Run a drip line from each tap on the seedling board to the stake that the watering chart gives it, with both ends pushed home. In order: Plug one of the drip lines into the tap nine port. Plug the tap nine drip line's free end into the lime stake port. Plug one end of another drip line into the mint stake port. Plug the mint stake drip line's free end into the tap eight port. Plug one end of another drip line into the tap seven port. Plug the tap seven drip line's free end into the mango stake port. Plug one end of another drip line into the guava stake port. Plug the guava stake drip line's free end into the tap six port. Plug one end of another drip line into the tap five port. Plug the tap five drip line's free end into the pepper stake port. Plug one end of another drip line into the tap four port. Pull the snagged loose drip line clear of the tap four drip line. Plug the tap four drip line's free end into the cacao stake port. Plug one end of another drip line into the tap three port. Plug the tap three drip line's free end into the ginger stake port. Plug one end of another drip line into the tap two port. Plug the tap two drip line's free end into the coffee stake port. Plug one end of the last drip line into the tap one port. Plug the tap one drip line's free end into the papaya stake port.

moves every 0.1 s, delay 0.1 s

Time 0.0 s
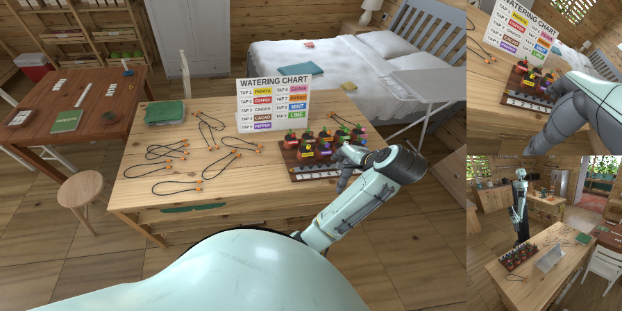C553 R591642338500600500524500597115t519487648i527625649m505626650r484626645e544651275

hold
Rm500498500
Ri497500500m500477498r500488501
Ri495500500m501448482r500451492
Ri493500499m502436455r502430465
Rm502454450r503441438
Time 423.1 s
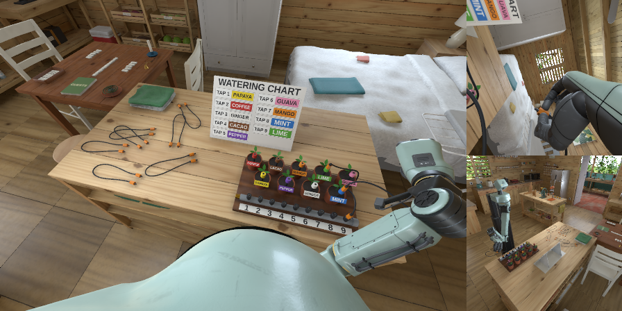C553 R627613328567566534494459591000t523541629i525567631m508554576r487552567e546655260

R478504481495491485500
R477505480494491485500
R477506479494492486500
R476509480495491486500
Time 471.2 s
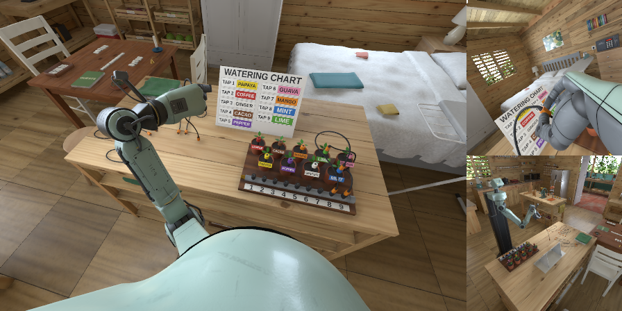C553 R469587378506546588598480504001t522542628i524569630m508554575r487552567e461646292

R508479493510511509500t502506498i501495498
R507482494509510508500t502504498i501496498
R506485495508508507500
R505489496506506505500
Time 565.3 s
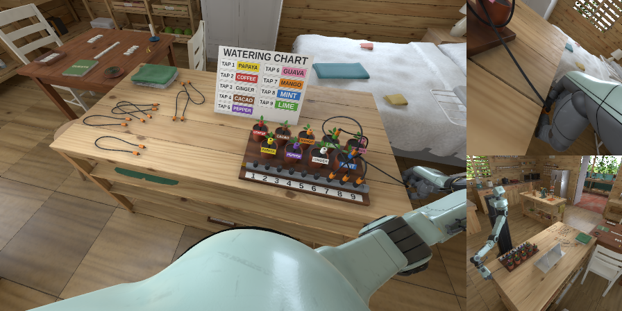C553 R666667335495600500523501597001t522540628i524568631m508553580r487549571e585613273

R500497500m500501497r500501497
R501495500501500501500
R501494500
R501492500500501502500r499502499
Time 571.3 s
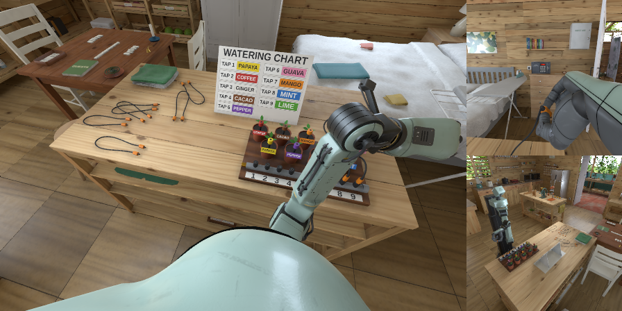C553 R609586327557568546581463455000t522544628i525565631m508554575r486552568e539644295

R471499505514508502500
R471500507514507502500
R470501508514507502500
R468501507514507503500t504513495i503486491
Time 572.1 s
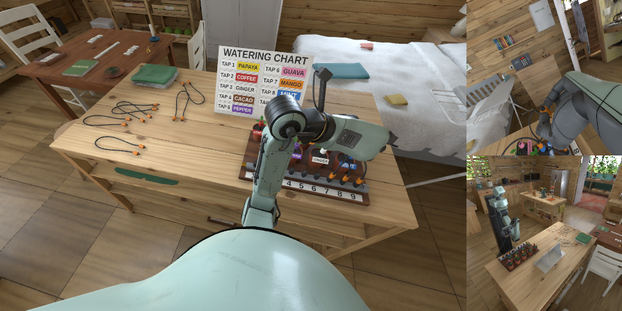C553 R581585333565548559569495428000t522544628i525565631m508554575r486552568e517646302

R469517519506498501500
R471519521503495501500
R472521522501494501500
R473523523500493501500
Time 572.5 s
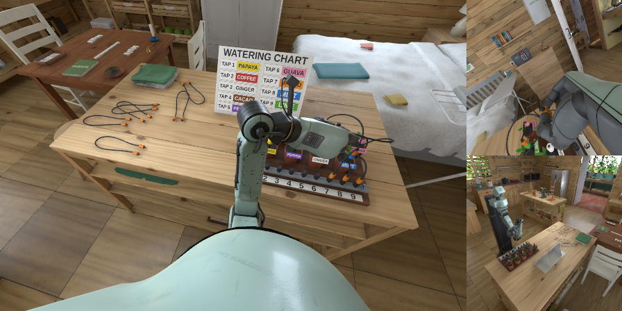C553 R567593341563543565571502430000t521544628i525565631m508554575r486552568e506651298

R479525524499492501500
R486527526500491500500
R496528528500491500500
R505529529500491501500
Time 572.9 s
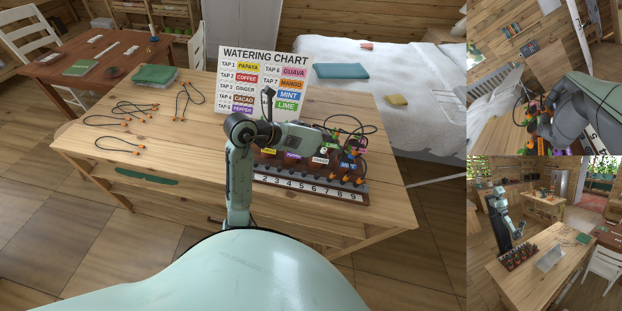C553 R559604353555544571579502439000t521544628i525565631m508554575r486552568e501656289

R512529529500491501500
R516527529500492500500
R520523529500493500500
R523520529500495500500
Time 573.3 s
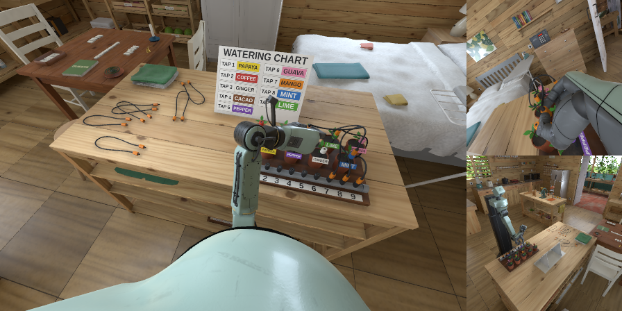C553 R564617367546544577586502448000t521544628i525565631m508554575r486552568e504659283

R522515526500497500500
R520510522500498500500
R515506516
R511503511
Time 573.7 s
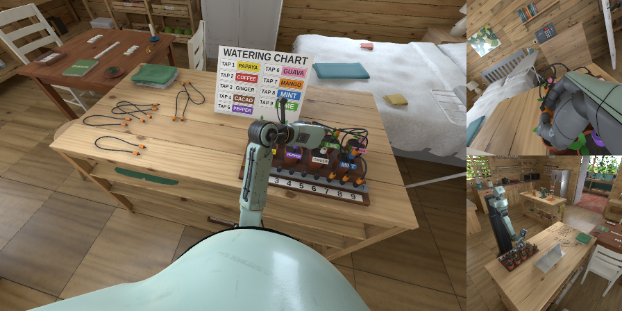C553 R573623378542544579588502452000t521544628i525565631m508554575r486552568e508658284

R506501506
R503500502
hold
hold
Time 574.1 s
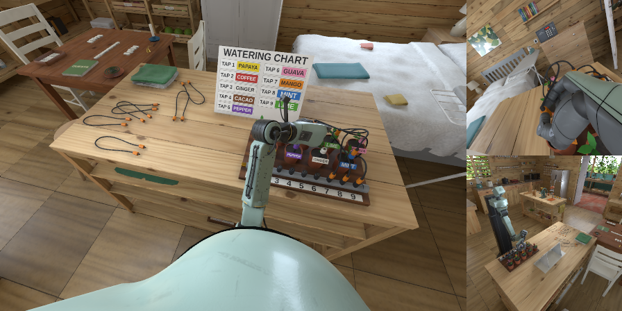C553 R575624380542544579588502452000t521544628i525565631m508554575r486552568e509657285

R500500499501499500500
R499500499501499501500t503513494i502486492
R498500499501500502500t503512495i502487493
R498501499502500502500t503511495i501488493
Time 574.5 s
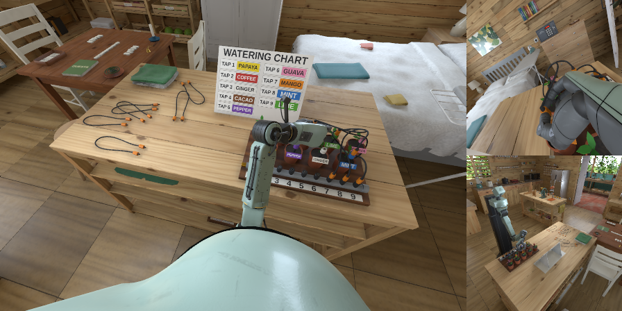C553 R575623380541544580588503453000t521544628i527565631m508554575r486552568e509658285

R498502498502499502500
R498502498502499502500i497489494
hold
R500501499
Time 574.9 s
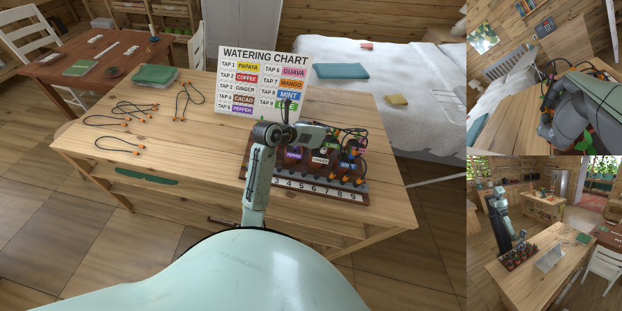C553 R574624379539543582588507454000t520544628i525565631m508554575r486552568e509658284

hold
R500500500t503511495
hold
hold
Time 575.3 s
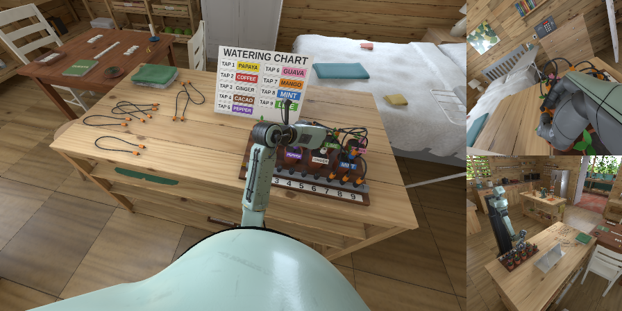C553 R574624379539542582588507454000t520544628i525565632m508554575r486552568e509658283

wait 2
R500501500
hold
R500502501
R500502501
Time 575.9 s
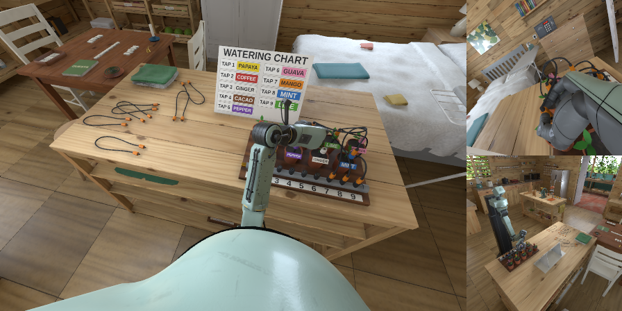C553 R574625379539543582588507454000t520544628i525565632m508554575r486552568e509659283

R500502500
R500502500
hold
R501502500
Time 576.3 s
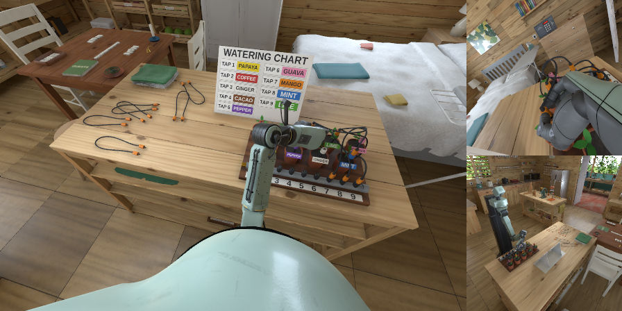C553 R574626379539542582588507454000t520544628i525565632m508554575r486552568e509659283

R501503501
R501503501
R501503500
R500504500
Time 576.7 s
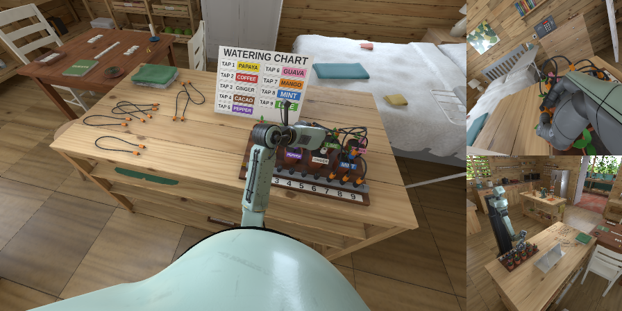C553 R574626379539542582588508454000t521543628i525565632m508554575r486552568e509659283

R500504501
R500504501
R500505501
hold
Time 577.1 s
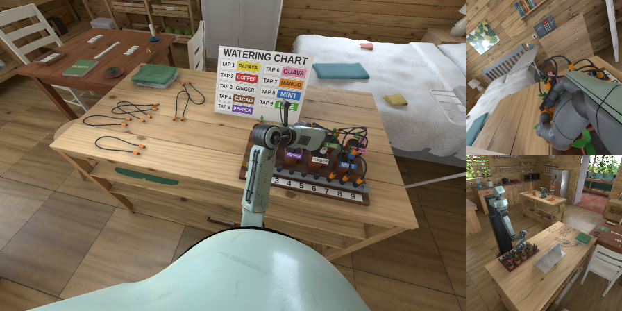C553 R574626379539542582588508454000t522543628i525565632m508554575r486552568e509659283

R500500501
hold
hold
hold
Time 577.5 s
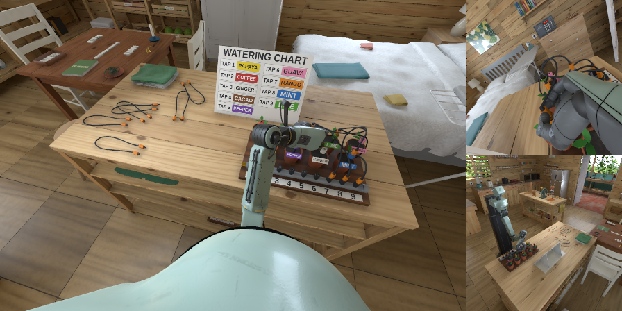C553 R574626379539543582588508454000t521544628i525565632m508554575r486552568e509659282

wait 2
Rt503513495i503487492
R500501501499500500500t503513494i503486491
R500501501498500501500
R500502501498500501500
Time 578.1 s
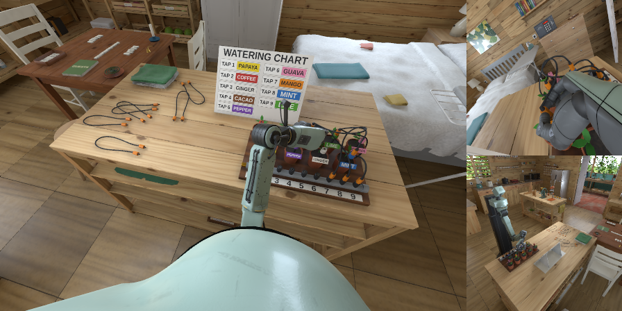C553 R574626379539543581588507454000t521544628i525565632m508554575r486552568e509659283

R501502501498500501500
R500502500497500502500
R500502500496500502500
R500502501496500502500
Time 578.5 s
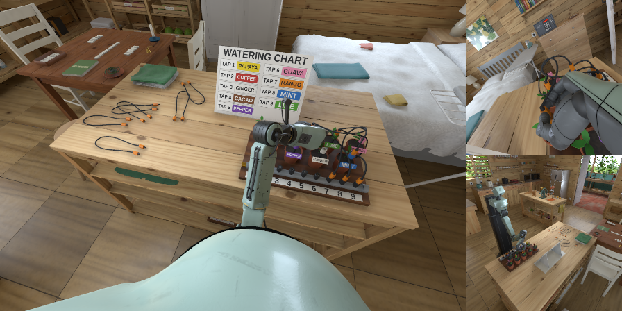C553 R574627379538547579588508453000t521543628i525565631m508554575r486552568e509658285

R500502500496500502500
R500502500497500502500
R500502500498500501500
R500503500498500500500
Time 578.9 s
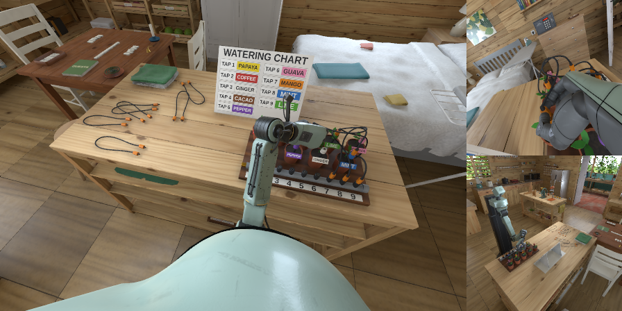C553 R574627379537552577588508453000t522543628i525565631m508554575r486552568e510657287

hold
hold
R500504499t503518492i504483489
R499506499t503519491i504482488
R499508499t503519490
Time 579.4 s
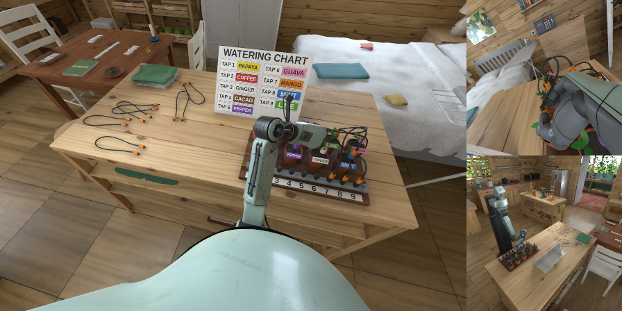C553 R574627379537553577588507453000t522544628i525565631m508554575r486552568e510657287

R499509498499500501500i504481487
R499510498
R499510498
hold
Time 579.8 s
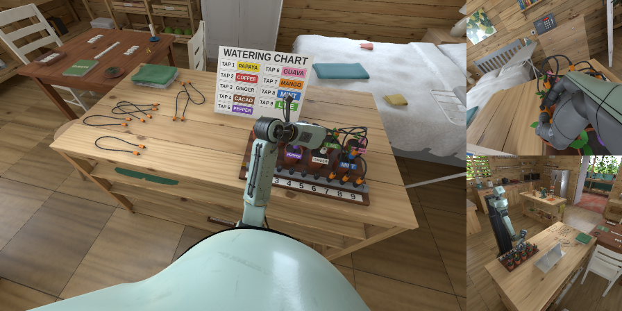C553 R574628379536553577588507453000t523544628i525565631m508554575r486552568e510657287

R499507498
R499509498
R499510498
hold
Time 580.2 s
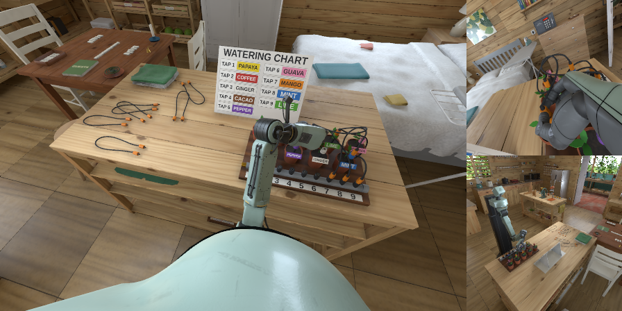C553 R574628379537552577588507453000t523544628i526565631m508554575r486552568e510657286

hold
R499511498
hold
hold
hold
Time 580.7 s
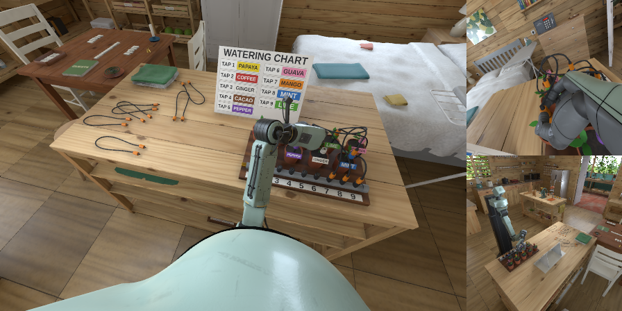C553 R574629379537552577588507453000t524544627i526565631m508554575r486552568e510657286

hold
R500511499
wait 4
R500510499t501518492i503483489m500500501r500499500
R500508499t500509496i501493494m500499505r501498504
Rt499496501i499507498m500498509r501499506
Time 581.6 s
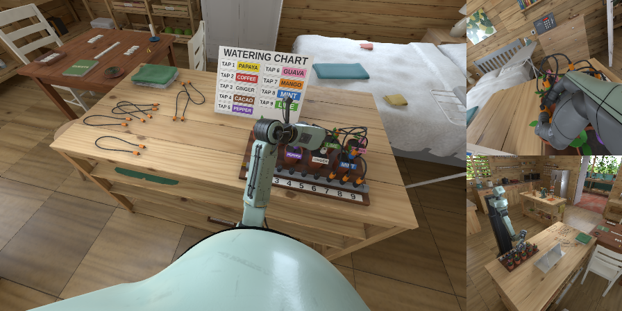C553 R574629379537552577588507453000t524544627i525565631m508554576r486552568e510657286

R500507500t499490501i498514499m500500508r501497509
Rt499489502i498514500m500500508r500498508
R501502498t499492501i497513501m500500506r500498505
Rt499498500i499504500m500500504r500500504
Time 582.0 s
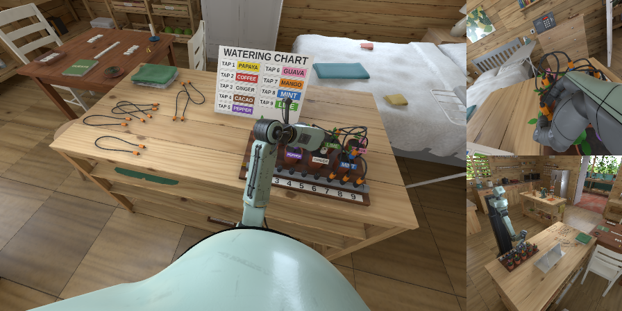C553 R573630379536554576588507453013t523534629i523579630m508552587r487548577e510657286

Ri500499500r499501504
R501498497t500501500
R500497495r499502503
R500495493
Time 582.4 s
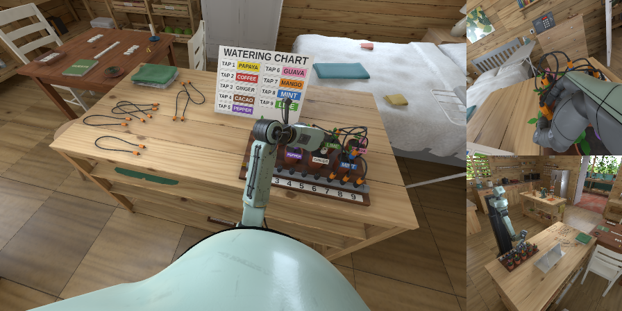C553 R573630378537553576588507453014t522533629i523580630m508552589r486547580e510657285

R499493491
R498491489
R496491488
R495491487r500500499
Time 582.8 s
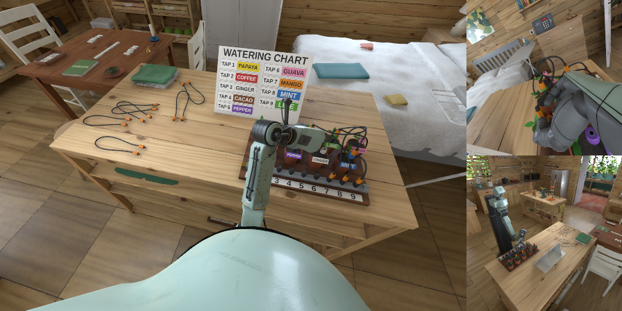C553 R572627375537553576588507453014t522533629i523580630m508552589r486549582e509658285

R494489487r501500498
R495490489
R496492492
R496495494
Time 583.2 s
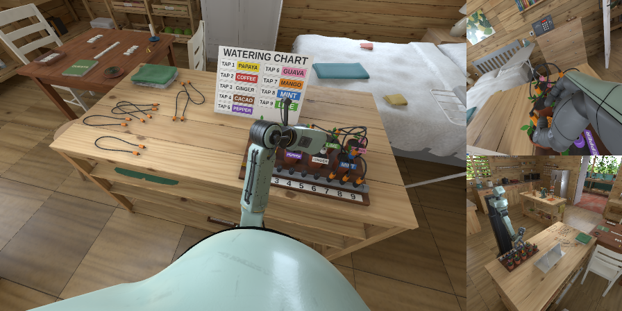C553 R569623369536553576588507453013t522533629i523580630m508552589r487549580e508658284

R497497496
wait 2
R500500500
hold
R499499499t500501500i500498500
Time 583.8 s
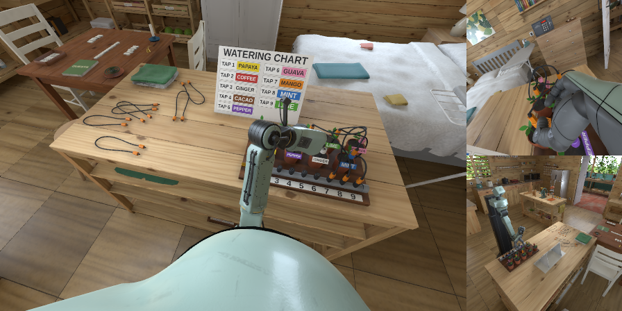C553 R568622368536553576588507453013t522533629i523580630m508552589r487549580e508658284

R494496498501499500500t500502499i500498499r500500499
R488492498501497499500t500501500i500499500r500499500
R482488497501495498500t500502499i500498499r500500499
R476486496502493498500t501505498i501495498m500500496r500500497
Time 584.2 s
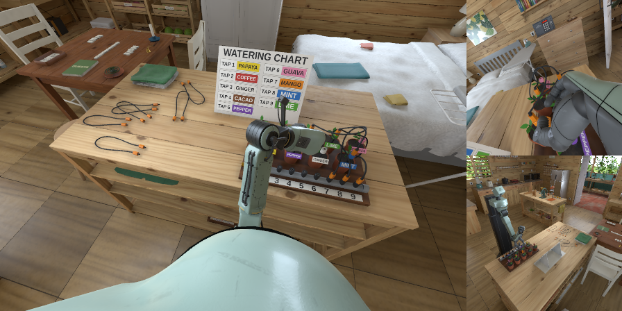C553 R565620367535552578589507455011t522535628i523578630m508552589r487549580e507659283

R467485496502490498500t500499500i500500501m500500501r499500500
R460485497500488497500t500498501i500502501m500500501r500500501
R455489500499487497500
R453494503498487498500r500500501
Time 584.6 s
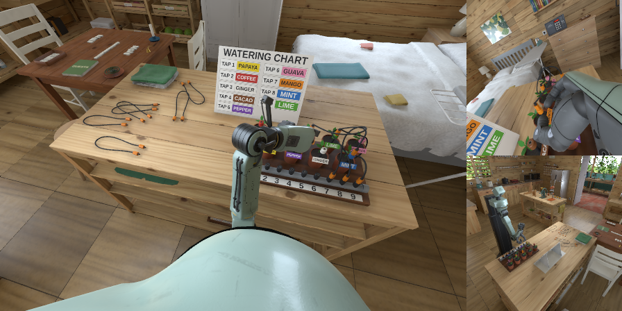C553 R551613366526550583595504468010t522535628i524577630m508552589r486548579e502660282

R453498504496486498500
R453500505495486497500
R452501505496486497500
R451501506496486497500
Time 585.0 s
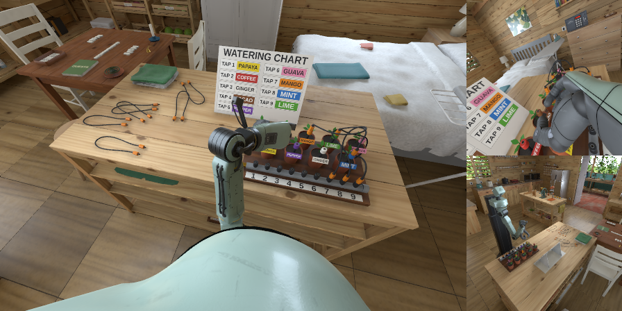C553 R530612368511554584599499488012t522535629i524578630m508552589r486548580e496660281

R452501506495486497500
R452502506494486497500
R452503504494486496500
R453504503494487495500
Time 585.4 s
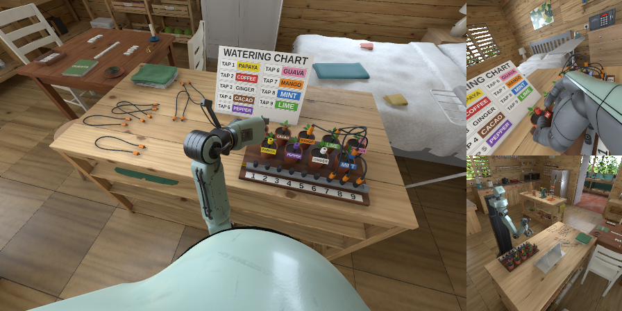C553 R508612370497559580599494508012t522535629i524578630m508552589r486548580e489659281

R453507503493487495500
R454510503492487495500
R454511503492487495500
R453510503492487494500
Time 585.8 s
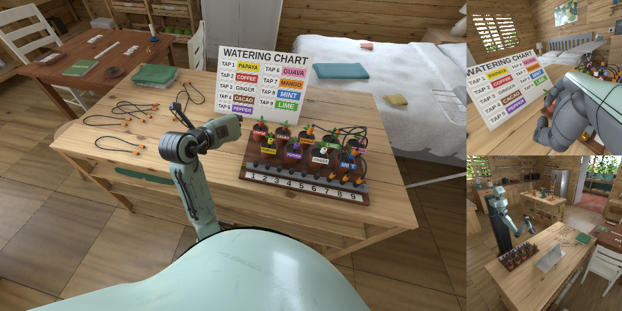C553 R487616371488568572595487528012t522535629i524578630m508552589r486548580e482658281

R452511502491487493500
R452513502491488493500
R453512502491488493500
R455512502490488492500
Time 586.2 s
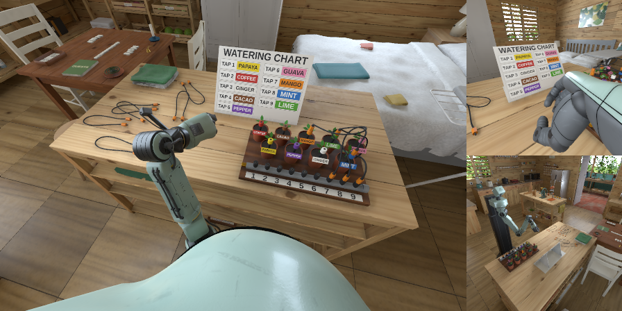C553 R465621372483579560587483547012t522535629i524578630m508552589r486548580e474656281

R455511502490488492500
R454511502490489491500
R454511502490489491500
R455511502490489491500
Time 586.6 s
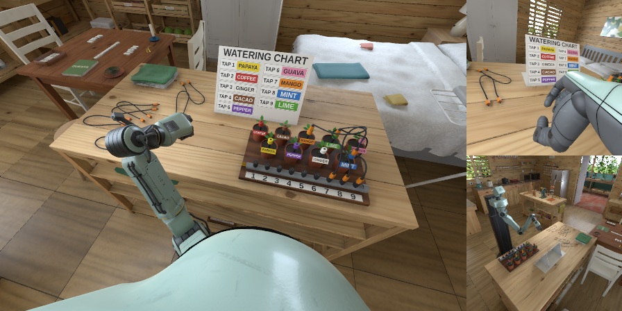C553 R445627372486589544574480564012t522535629i524578630m508552589r486548580e465652284

R456512503490490490500
R457514503490491490500
R460515501490491490500
R462514499489492489500
